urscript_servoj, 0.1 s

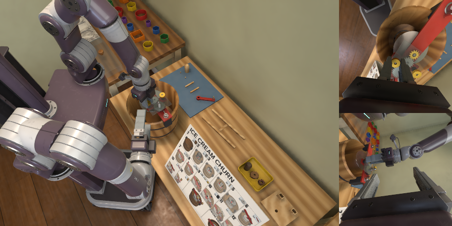R joints 14 21 45 105 -107 -93 98, 331 -36 391, -6 100 0, 0 0 100, 94. L joints -16 2 36 123 0 19 -15, 300 122 266, -1 0 -100, 51 86 0, 23. Torso joints 791. Base. Camera 504 -405 1078, -11 50 -86, 99 9 -8
servoj([0.2419, 0.3733, 0.7838, 1.8349, -1.8710, -1.6178, 1.7118]) # right
rq_move(0) # right
servoj([-0.2718, 0.0335, 0.6348, 2.1529, -0.0024, 0.3257, -0.2563]) # left
rq_move(193) # left
set_torso([0.791])
set_base([0.000, 0.000, 0.0000])

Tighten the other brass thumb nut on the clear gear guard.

servoj([-0.2682, 0.0317, 0.6400, 2.1512, 0.0148, 0.3215, -0.7562]) # left
rq_move(255) # left
